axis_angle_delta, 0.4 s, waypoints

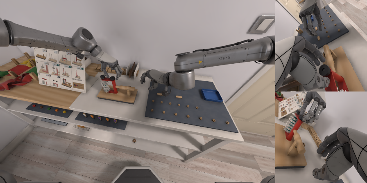R 577 -52 134, 31 28 -91, 66 62 42, 40, tips 14 23 134, 26 79 135, 7 79 136, -11 43 71. L 618 155 164, 0 1 -100, 5 100 1, 40, tips 14 -23 134, 25 -78 135, 6 -79 135, -11 -43 72. Base. Head 0 46. Camera 137 1 531, 70 0 -72, 0 -100 0

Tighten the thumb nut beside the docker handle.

right position: 0.0 0.0 0.0; rotation: -0.80 0.03 -0.60 0.1; gripper: 4.0; thumb: 0.0 -0.1 0.0; ring: 0.0 0.0 0.0
left position: -0.1 0.0 -0.2; rotation: -0.02 -0.01 1.00 38.3; thumb: 0.0 0.0 0.0; middle: 0.0 0.0 0.0; ring: 0.0 0.0 0.0
base: 0.0 0.0 0.0
head: 0.1 0.0
